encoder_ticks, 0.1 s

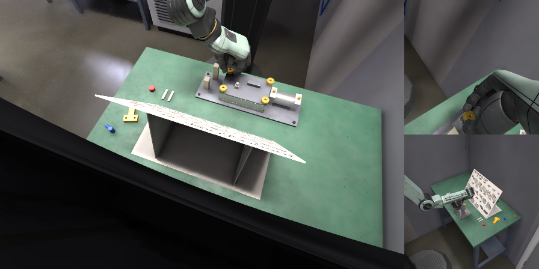R joints 5 17 70 34 -105 -114, 506 64 900, -2 2 -100, -38 92 2, 13, tips 18 40 148, 31 71 150, 8 74 149, -14 51 68. Torso joints 844. Base. Camera 978 136 1405, -37 -14 -92, -33 94 -1
2109,2246,2841,2439,857,752,13,18,40,148,31,71,150,8,74,149,-14,51,68,844,0,0,2048

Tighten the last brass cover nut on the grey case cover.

2126,2211,2893,2464,901,837,0,23,61,141,29,60,146,7,64,145,-14,52,67,844,0,0,2048
